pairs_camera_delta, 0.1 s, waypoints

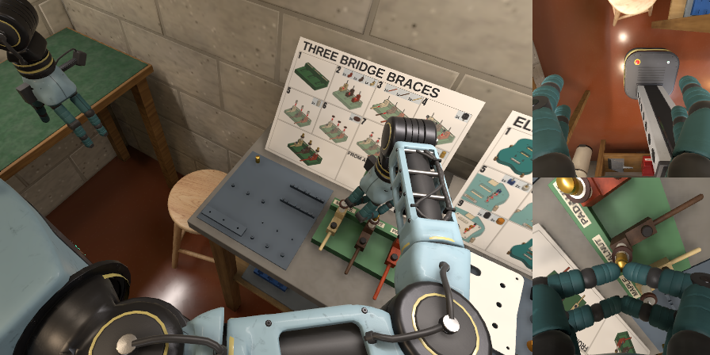R 222 68 709, -2 59 81, -88 37 -29, 1, tips 19 -8 109, 19 9 109, -19 5 108, -19 -5 108. L -405 -112 695, -2 59 81, 86 43 -29, 112, tips 19 66 131, 19 -66 131, -19 -66 131, -19 66 131. Base. Camera 1553, 2 -59 -81

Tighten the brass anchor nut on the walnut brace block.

R: position x=+4 y=+4 z=+8 rotation rx=-0.1 ry=+7.8 rz=+10.7 grip=-1 thumb thumb_x=+0 thumb_y=+7 thumb_z=-5 index index_x=+0 index_y=-12 index_z=-9 middle middle_x=+0 middle_y=-9 middle_z=-7 ring ring_x=+0 ring_y=+8 ring_z=-6 | L: position x=+1 y=+0 z=+0 | base forward=+0 left=+0 turn_left=+0.0
